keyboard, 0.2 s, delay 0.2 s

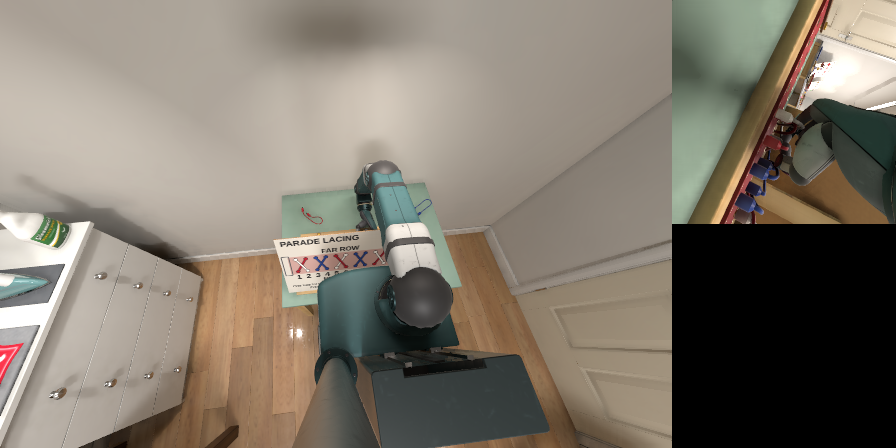R 108 922 381, -52 44 -73, 82 1 -58, 0, tips 15 41 104, 19 52 108, 7 45 63. Base. Head -6 63. Camera 965, 0 89 45, 100 0 0

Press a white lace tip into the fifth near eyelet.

> r3 z2 thumb 0 -12 4 index -2 14 3 middle -1 -1 6
